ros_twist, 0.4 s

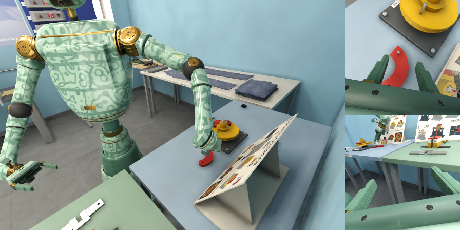R 386 -165 43, 15 99 -7, 99 -14 7, 110. L 248 575 73, -63 19 -76, 30 95 0, 54. Base. Camera 828 467 590, -86 -8 -50, -5 100 -7

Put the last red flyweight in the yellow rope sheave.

right_twist: {linear: {x: 0.000, y: 0.000, z: 0.000}, angular: {x: 0.00, y: 0.00, z: 0.00}}
right_gripper: {position: 0.110}
left_twist: {linear: {x: 0.004, y: -0.002, z: -0.014}, angular: {x: -0.01, y: 0.00, z: 0.02}}
left_gripper: {position: 0.061}
cmd_vel: {linear: {x: 0.000, y: 0.000}, angular: {z: 0.000}}
